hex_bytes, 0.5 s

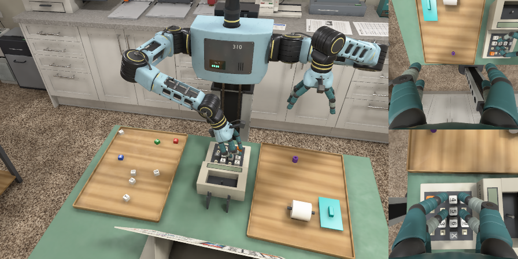R 124 832 825, 44 89 -11, -24 0 -97, 16, tips 19 -17 131, 19 16 131, -19 18 131, -19 -18 131. L 359 609 805, 0 100 0, -97 0 24, 112, tips 19 66 131, 19 -66 131, -19 -66 131, -19 66 131. Base. Camera 909, -2 66 75, 100 4 0

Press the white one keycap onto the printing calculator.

5D7A4C5AB7948038D0C0F800800800800800800800800800800800800800800800800800800000800800800800800800800800800800800800800800800
